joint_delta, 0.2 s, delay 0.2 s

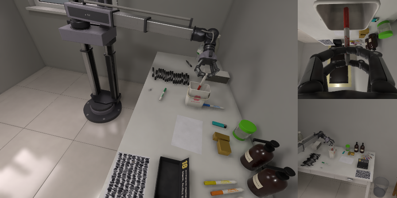R joints -79 220 268 -51 -81 -7, 435 949 219, 79 0 -62, -1 100 0, 0, tips 18 -7 130, 18 3 130, -18 11 129, -18 -12 129. Torso joints 791. Camera 1107 750 606, -73 -10 -67, -21 98 7

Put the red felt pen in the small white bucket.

R499500500491500502500t500507496i500489493m500490495r500509494 T452
